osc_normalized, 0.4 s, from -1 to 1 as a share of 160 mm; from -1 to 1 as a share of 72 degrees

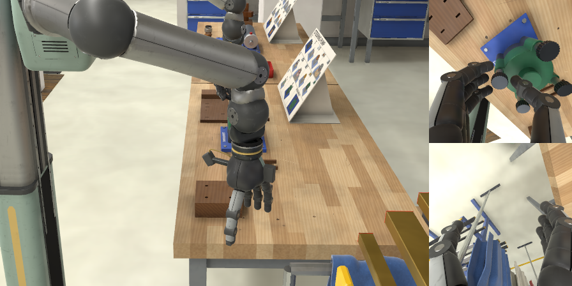R 477 -413 192, 1 2 -100, 43 90 3, 122, tips 0 -71 144, 23 69 147, 0 69 147, -23 69 147. L 469 448 151, 0 0 -100, 78 -63 0, 35, tips 0 26 145, 23 -19 146, 0 -27 147, -23 -19 145. Base. Camera 415 -1407 806, 0 91 -41, 100 1 1

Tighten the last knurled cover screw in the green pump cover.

[0.000, 0.000, 0.000, 0.000, 0.000, 0.000, -0.94, 0.000, 0.000, 0.000, 0.000, 0.000, 0.000, 0.000, 0.000, 0.000, 0.000, 0.000, 0.000, 0.000, 0.008, 0.001, 0.001, 0.000, 0.667, 0.43, 0.000, -0.011, 0.006, 0.000, -0.007, 0.002, 0.000, 0.015, -0.006, 0.000, -0.006, 0.002, 0.000, 0.000, 0.000]
